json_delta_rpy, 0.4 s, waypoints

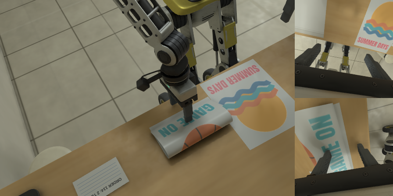R 410 -390 30, 21 0 -98, -98 1 -21, 66. L 403 -19 195, 0 0 -100, 0 -100 0, 110. Camera 699 -590 654, -50 19 -84, 48 87 -9

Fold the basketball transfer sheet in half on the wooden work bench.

{"right": {"position": {"x": 15.7, "y": 0.4, "z": -5.5}, "rotation": {"roll": 0.2, "pitch": 15.5, "yaw": 0.1}, "grip": 0.16}, "left": {"position": {"x": 0.2, "y": 0.1, "z": -0.3}}}
